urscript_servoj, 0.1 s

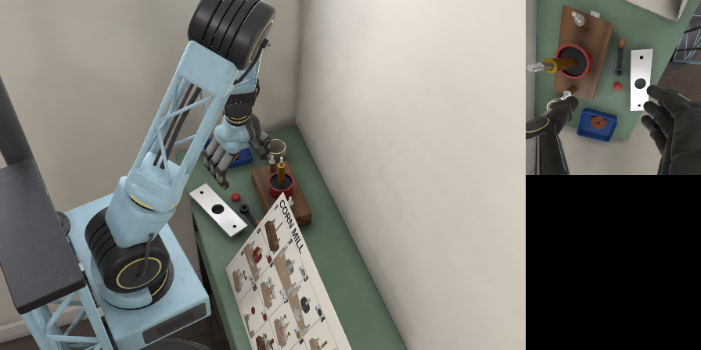R joints 1 28 41 133 -37 30 -115, 440 262 151, 0 1 -100, -100 -7 0, 113, tips 0 -72 176, 30 64 178, 0 64 178, -30 64 178. Torso joints 543. Camera -52 -772 1482, 30 56 -77, 88 -48 -1
servoj([0.0200, 0.4876, 0.7140, 2.3241, -0.6485, 0.5219, -2.0003])
rq_move(65)
set_thumb([0.000, -0.072, 0.176])
set_index([0.030, 0.064, 0.178])
set_middle([0.000, 0.064, 0.178])
set_ring([-0.030, 0.064, 0.178])
set_torso([0.543])

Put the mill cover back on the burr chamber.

servoj([-0.1028, 0.5040, 0.6723, 2.3772, -0.7308, 0.4567, -1.9131])
rq_move(94)
set_thumb([0.000, -0.064, 0.176])
set_index([0.030, 0.053, 0.178])
set_middle([0.000, 0.053, 0.178])
set_ring([-0.030, 0.053, 0.178])
